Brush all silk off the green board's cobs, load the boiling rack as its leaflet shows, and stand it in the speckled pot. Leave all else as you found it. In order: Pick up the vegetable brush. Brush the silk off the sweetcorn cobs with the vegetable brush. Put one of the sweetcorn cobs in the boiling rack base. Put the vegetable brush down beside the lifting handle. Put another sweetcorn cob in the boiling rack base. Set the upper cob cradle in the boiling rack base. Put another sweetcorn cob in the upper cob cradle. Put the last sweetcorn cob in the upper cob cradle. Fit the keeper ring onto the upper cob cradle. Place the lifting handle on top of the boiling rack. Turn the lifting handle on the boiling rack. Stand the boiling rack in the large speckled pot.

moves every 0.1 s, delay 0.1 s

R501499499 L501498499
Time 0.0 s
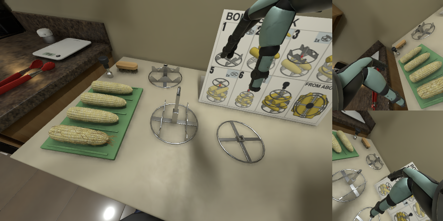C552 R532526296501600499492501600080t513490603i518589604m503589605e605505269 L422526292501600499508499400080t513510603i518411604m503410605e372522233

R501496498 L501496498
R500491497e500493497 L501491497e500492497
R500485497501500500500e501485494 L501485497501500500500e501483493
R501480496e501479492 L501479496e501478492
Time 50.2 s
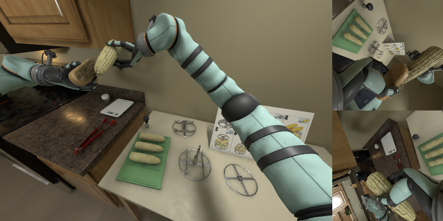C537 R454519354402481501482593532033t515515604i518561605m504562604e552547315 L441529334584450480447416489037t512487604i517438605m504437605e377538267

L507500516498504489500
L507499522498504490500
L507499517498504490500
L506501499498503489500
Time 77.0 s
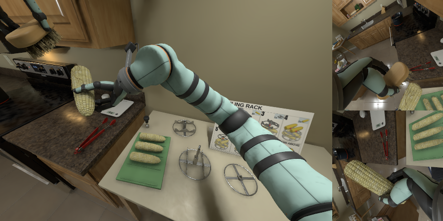C537 R448537312405491471484596524028t510519604i518560605m504560605e554560315 L432504322514597522597482516037t513487604i518438605m504437605e417483253

L536512506500489521500
L527511504500491517500
L514512502500495510500
L504514500500498504500
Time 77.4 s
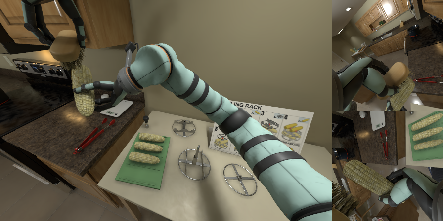C537 R448537312405491471483596524028t511519604i522560605m503560605e552559314 L444510325482596521594511531037t513487604i518438605m504437605e437481258

L498516499
Rt507538482i495471487 L497515499500500500500
L499508499
hold
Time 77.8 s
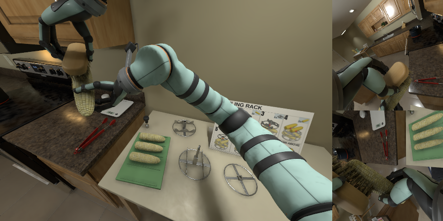C537 R448537312405491471484596524028t512519604i521560605m503560605e553559315 L444517326480596521594513532037t513487604i518438605m504437605e437482261

hold
hold
hold
L500499498
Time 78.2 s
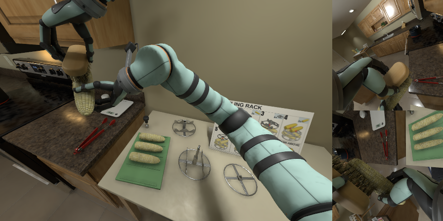C537 R448537312405491471483596524028t513519604i520560605m503560605e553559315 L444517326480596520594513532037t513487604i518438605m504437605e436482262

L498498502
Rt506538482 L494495509501500498500
L491494513502500497500
L490494514502501497500
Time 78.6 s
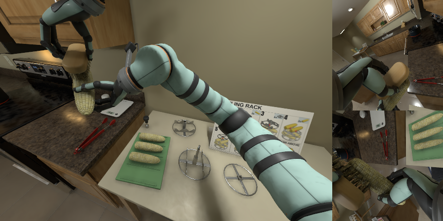C537 R448537312405491471483596524028t514519604i520560605m503559605e553560315 L442516329482596521594511532037t513487604i518438605m504437605e436483263

L494496506501501497500
L501500492502500498500
L506503483502500498500
R501498497 L507504480502501497500
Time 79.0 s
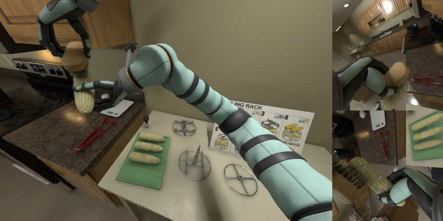C537 R448537312405491471484596524028t516519604i520560605m503558605e553559314 L441516329486596523595506532037t513487604i518438605m504437605e433484263

L503502488502501497500
L496498503501500497500
L492495513501500497500
L491494516501501497500
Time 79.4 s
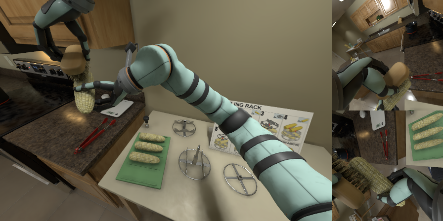C537 R448537312405491471484596524028t516519604i520560605m503558604e553560315 L441517328491596526595501531037t513487604i518438605m504437605e428484263

L495496507501501497500
L501500492502500497500
R501498496501500501500 L506503482502500497500
Rt502539482m501487495 L507504480502501497500
